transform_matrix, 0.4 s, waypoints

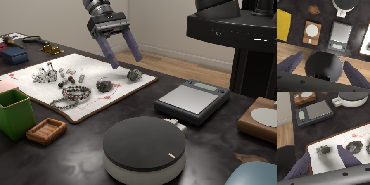R 501 -202 58, 10 66 -74, 99 -14 1, 75. L 450 106 266, 0 0 -100, 0 -100 0, 110. Camera 984 264 292, -67 -59 -45, -65 76 -3
right matrix: 0.102 0.990 0.100 0.501 0.735 -0.143 0.663 -0.202 0.670 0.006 -0.742 0.058; gripper: 0.075
left matrix: 1.000 -0.001 -0.002 0.450 -0.001 -1.000 0.001 0.106 -0.002 -0.001 -1.000 0.266; gripper: 0.110

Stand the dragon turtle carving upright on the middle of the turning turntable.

right matrix: 0.110 0.989 0.098 0.500 0.762 -0.147 0.630 -0.199 0.638 0.005 -0.770 0.054
left matrix: 1.000 0.000 -0.002 0.450 0.000 -1.000 0.000 0.106 -0.002 0.000 -1.000 0.266
